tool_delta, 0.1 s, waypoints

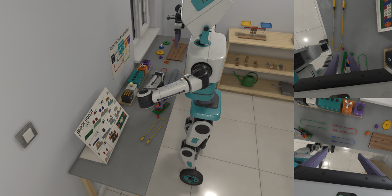R 228 802 1572, 0 100 0, 27 0 96, 128. L 54 1043 1072, 0 100 0, -93 0 37, 36. Base. Camera 1897, -2 67 74, 100 3 0

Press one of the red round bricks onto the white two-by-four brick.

R501500501 L502501553500501489500 B499500500
